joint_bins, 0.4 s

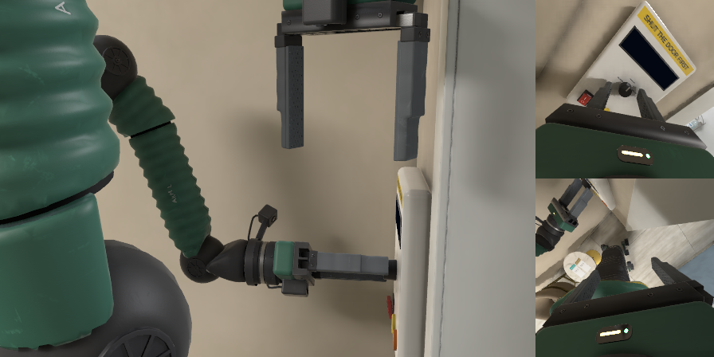R joints 10 -15 8 105 2 90 -2, 328 -195 1462, 0 0 -100, 0 -100 0, 110. L joints 4 55 18 113 124 71 -147, 561 -106 1244, 49 -87 0, -75 -43 50, 55. Torso joints 880. Camera -88 -462 1529, 74 64 -20, 65 -76 -2

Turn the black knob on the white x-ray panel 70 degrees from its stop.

128 128 128 128 128 128 128 255 148 118 117 156 108 148 123 128 128
